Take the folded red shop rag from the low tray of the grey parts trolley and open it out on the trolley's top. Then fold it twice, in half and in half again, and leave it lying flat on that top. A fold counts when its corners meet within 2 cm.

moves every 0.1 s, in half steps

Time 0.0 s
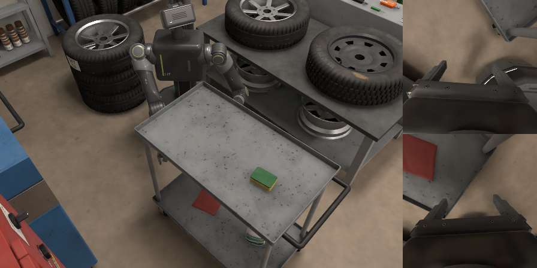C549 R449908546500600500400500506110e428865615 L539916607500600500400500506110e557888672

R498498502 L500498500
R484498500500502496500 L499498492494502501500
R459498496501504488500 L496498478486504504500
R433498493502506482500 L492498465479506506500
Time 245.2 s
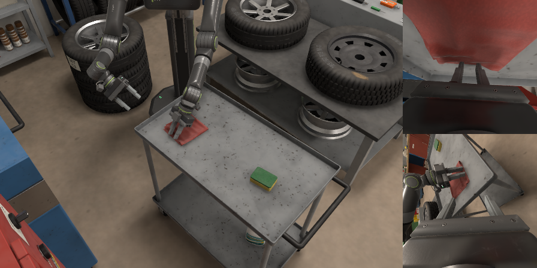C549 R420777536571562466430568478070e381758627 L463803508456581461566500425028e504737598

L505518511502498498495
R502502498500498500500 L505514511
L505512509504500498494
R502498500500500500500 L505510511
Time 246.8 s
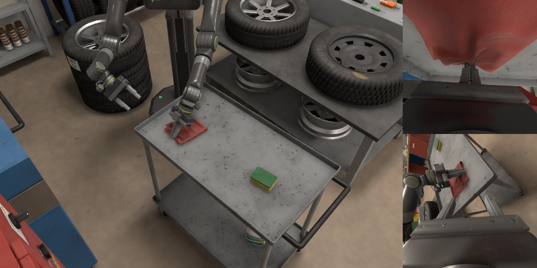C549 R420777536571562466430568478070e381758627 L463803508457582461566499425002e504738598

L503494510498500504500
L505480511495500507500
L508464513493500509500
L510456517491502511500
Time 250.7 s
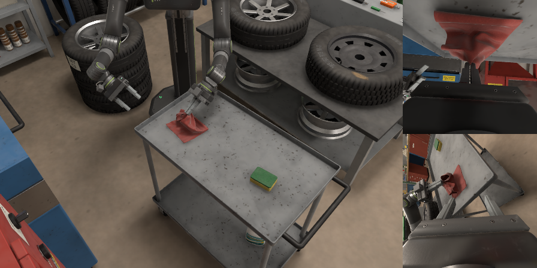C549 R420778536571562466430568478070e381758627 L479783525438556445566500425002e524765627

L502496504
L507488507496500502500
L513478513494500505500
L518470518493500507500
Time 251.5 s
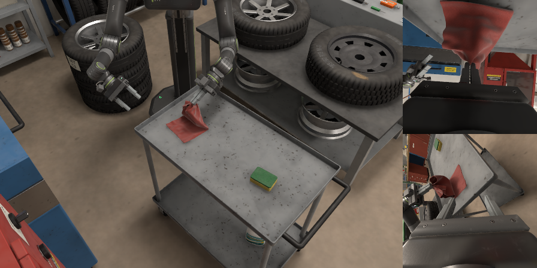C549 R420778536571562466430568478070e381758627 L487772531434547441567500425002e532767633

L520482520
L505504506
L487524491
L480526484
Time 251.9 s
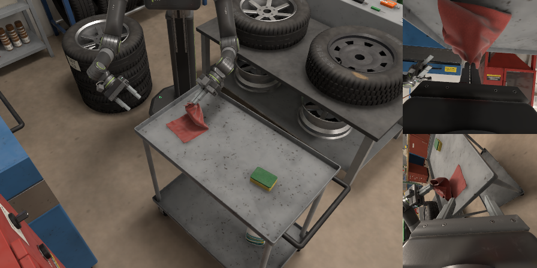C549 R420777536571562466430568478070e381758627 L487775531434547442566500425002e533768634

L482518486
L489508493
hold
hold
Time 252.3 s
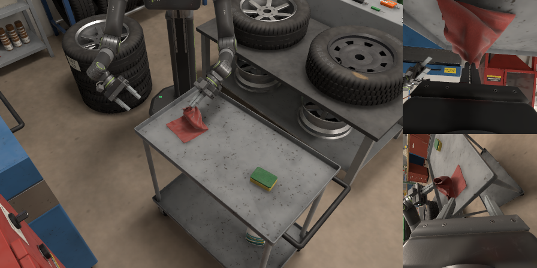C549 R420778536571562466430568478070e381758627 L485777530434547441566500425002e530767633

hold
hold
hold
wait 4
L498510502504500496500
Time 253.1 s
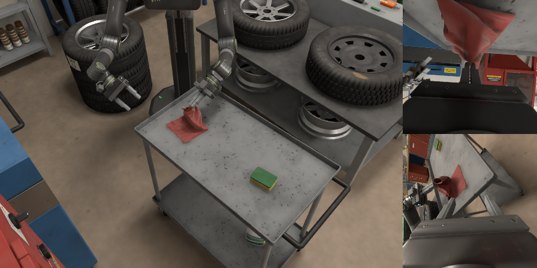C549 R420778536571562466430568478070e381758627 L485777530434548442567500425002e530767633

L496522500507500491500
L492528497509502489500
L487530495507502491500
L487524493504500496500
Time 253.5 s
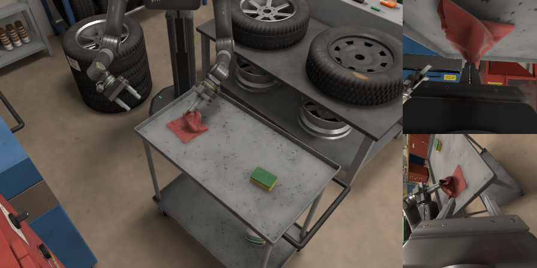C549 R420778536571562466430568478070e381758627 L482784528437555445566500425002e527767631

L489516493
L494508497
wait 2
L500498504
L498498502
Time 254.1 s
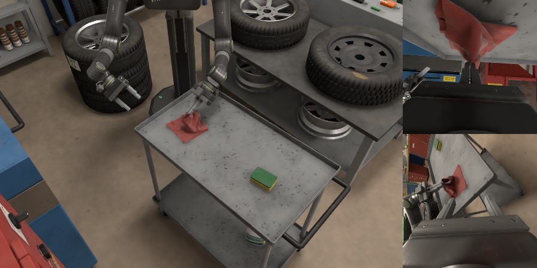C549 R420778536571562466430568478070e381758627 L481785528438555445566500425002e525767630

L491500495
L482500486502500500500
L476500481
L471502477502500498500
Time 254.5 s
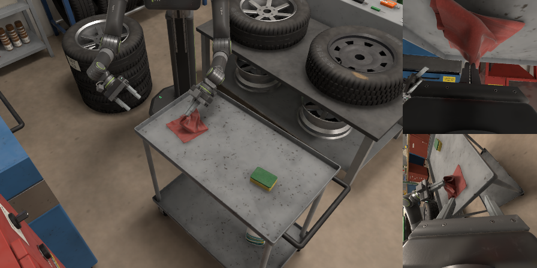C549 R420778536571562466430568478070e381758627 L478786524438556446566500425002e523765627

L471508477504500496500
L473510477505500493500
L478508482505500493500
L483506488503500494500
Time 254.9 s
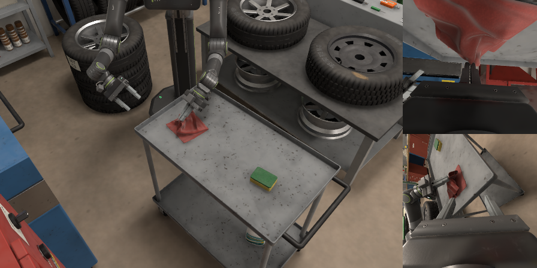C549 R420778536571562466430568478070e381758627 L471788519440560448566500425002e517761620

hold
L498498500
hold
hold
hold
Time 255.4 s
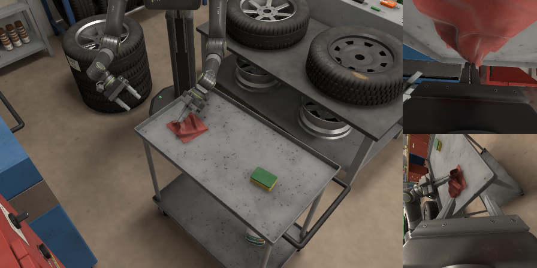C549 R420778536571562466430568478070e381758627 L470789518441562448566500425002e516760619

L503494506505498508500
L503490510510498515500
L503488512514500519500
L503488512517500522500
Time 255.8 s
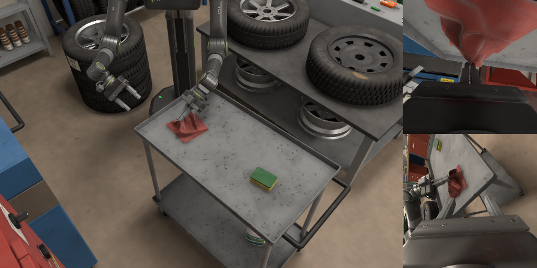C549 R420778536571562466430568478070e381758627 L471787520436560452566511426002e518760619

L497492512521500522500
L493498513523500522500
L493500513523500522500
L493498511520500520500
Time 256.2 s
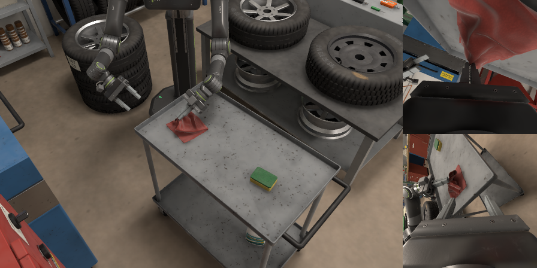C549 R420778536571562466430568478070e381758627 L470787522426555461563534430002e521758616

L495498511518500516500
L495498511515500512500
L497498506507500507500
hold
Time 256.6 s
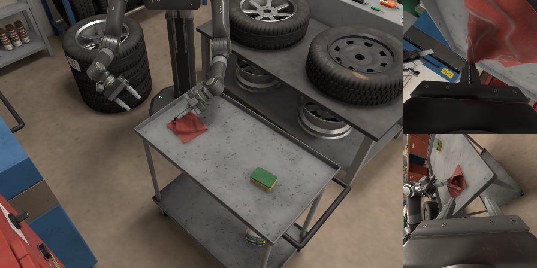C549 R420778536571562466430568478070e381758627 L468787523421552467559547434002e522757615

hold
hold
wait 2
L500500502495500494500
L500500500489500487500
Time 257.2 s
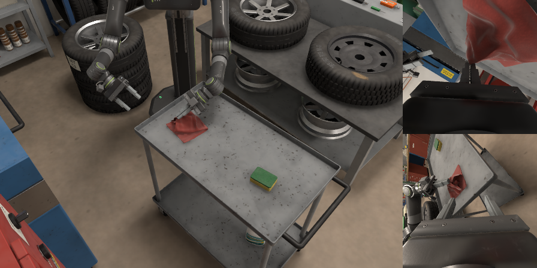C549 R420778536571562466430568478070e381758627 L468787523423553465560543433002e521757615

L500500498482502482500
L502502498477502478500
L502504498477500476500
L502504496477500476500
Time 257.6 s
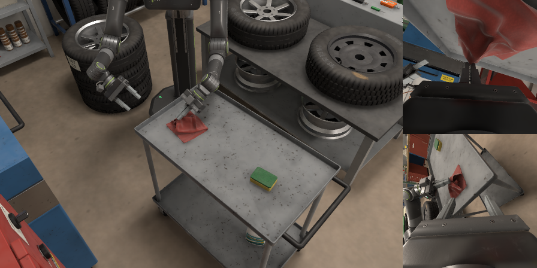C549 R420778536571562466430568478070e381758627 L469788522432559456565521427002e519760618

L505508487479500474500
L506516479483502474500
L509518473491502477500
L511520471498500482500
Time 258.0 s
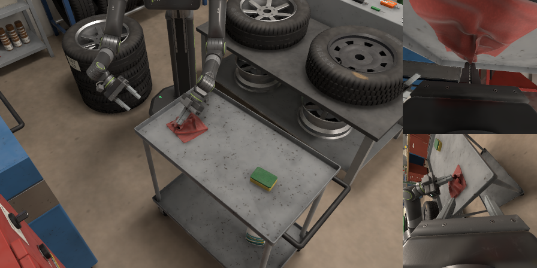C549 R420778536571562466430568478070e381758627 L470792516443566451566502425002e515758617

L509516475503500488500
L508512481505500493500
hold
hold
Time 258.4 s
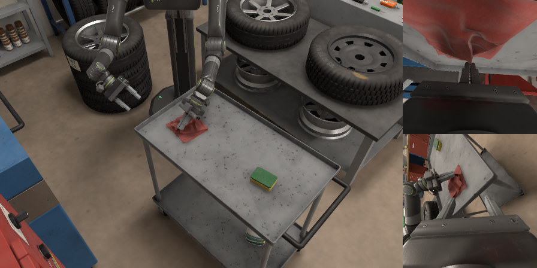C549 R420778536571562466430568478070e381758627 L471795513446569453566501425002e514754611

hold
L500498502
hold
hold
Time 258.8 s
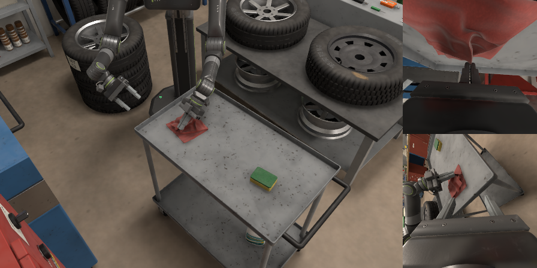C549 R420778536571562466430568478070e381758627 L471795513446569453566501425002e514754611

L505478511494498505500
L508456521489498509500
L513444531485500514500
L520436536484500516500
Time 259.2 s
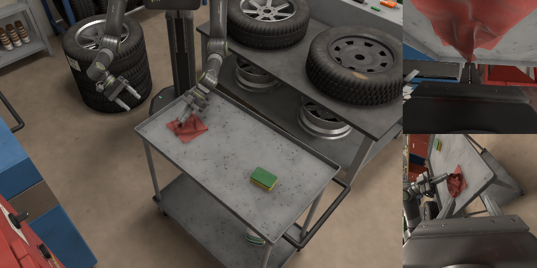C549 R420777536571562466430568478070e381758627 L473785517441561447567499426002e517759617

L529436541486500516500
L537440544489502513500
L543448546491502509500
L547454547493500509500
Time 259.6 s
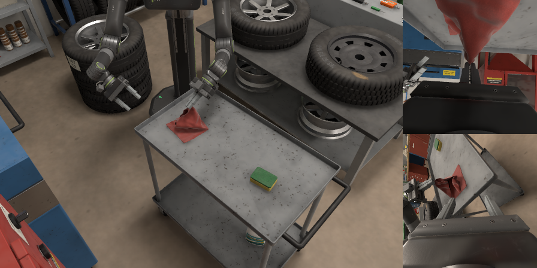C549 R420778536571562467430568478070e381758627 L482773527436551442567499426002e526765627

L550460551495500507500
L554468552496502504500
L556486552500502502500
L558502552502500498500
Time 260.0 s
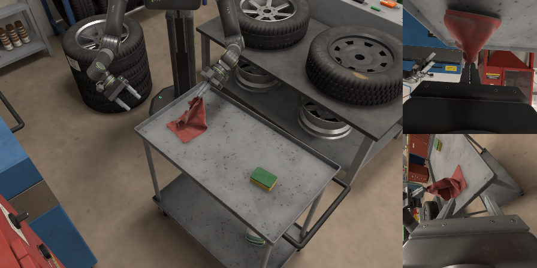C549 R420777536571562466430568478070e381758627 L495768538435549442567500425002e540767636

L558514552503500494500
L556524552507500493500
L552540549511500489500
L547554545514500484500
